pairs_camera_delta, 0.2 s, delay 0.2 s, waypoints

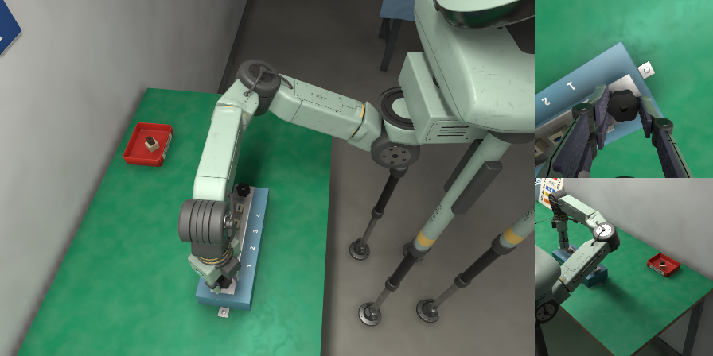R -93 212 784, 2 58 81, -63 64 -44, 33. Base. Camera 857, -2 -58 -81

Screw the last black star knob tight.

position x=-1 y=-1 z=-3 rotation rx=+0.4 ry=+14.8 rz=+20.8 grip=-33 | base forward=-1 left=+0 turn_left=+0.0
